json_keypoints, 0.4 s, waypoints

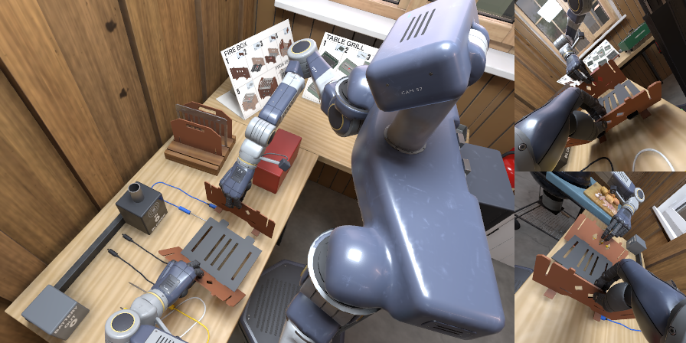R 326 -67 993, 0 0 -100, 34 94 0, 0, tips 15 41 124, 24 53 126, 6 54 125, -10 42 56, -22 42 51. L 375 170 954, -13 -43 -89, 28 85 -45, 0, tips 15 -41 124, 24 -54 125, 5 -54 125, -10 -43 56, -22 -41 51. Base. Camera 210 400 1793, 9 -60 -80, -97 -25 8
{"right": {"points": [325.9, -66.1, 1112.7, 322.4, -75.9, 992.7, 329.2, -57.1, 992.6], "thumb": [14.8, 40.6, 123.9], "index": [24.2, 52.6, 125.9], "middle": [5.5, 53.7, 125.1], "ring": [-10.3, 42.1, 56.0], "little": [-21.6, 41.6, 50.7]}, "left": {"points": [390.5, 222.1, 1060.7, 378.1, 178.8, 949.1, 372.5, 161.8, 958.1], "thumb": [14.7, -41.4, 123.6], "index": [23.8, -54.2, 124.9], "middle": [5.2, -54.4, 125.3], "ring": [-10.1, -43.5, 55.7], "little": [-21.8, -41.3, 50.6]}, "base": [0.0, 0.0, 0.000]}

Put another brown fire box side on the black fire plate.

{"right": {"points": [302.8, -39.9, 1094.1, 299.0, -49.7, 974.1, 306.1, -31.0, 974.1], "thumb": [17.9, 61.9, 114.4], "index": [21.1, 41.0, 120.8], "middle": [5.4, 44.2, 119.3], "ring": [-10.5, 42.3, 55.7], "little": [-21.0, 41.1, 51.5]}, "left": {"points": [391.0, 223.5, 1060.7, 378.6, 180.2, 949.0, 373.1, 163.2, 958.0], "thumb": [17.1, -60.8, 115.4], "index": [21.4, -43.6, 120.4], "middle": [5.0, -43.8, 120.2], "ring": [-10.2, -43.7, 55.4], "little": [-21.5, -41.3, 50.6]}, "base": [-0.1, -0.1, 0.000]}
